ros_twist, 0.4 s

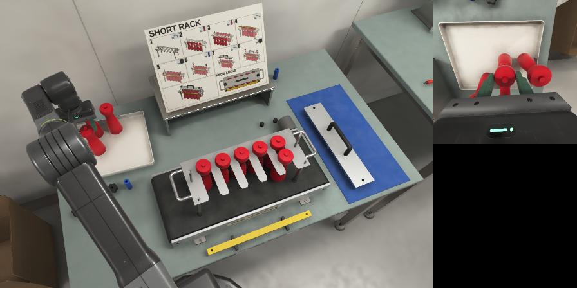R 777 18 148, 0 0 -100, 17 98 0, 48. Base. Camera 40 -63 1082, 42 -26 -87, -51 -86 1

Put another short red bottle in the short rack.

twist: {linear: {x: -0.011, y: -0.001, z: 0.105}, angular: {x: 0.00, y: 0.01, z: 0.00}}
gripper: {position: 0.038}
cmd_vel: {linear: {x: 0.000, y: 0.000}, angular: {z: 0.000}}
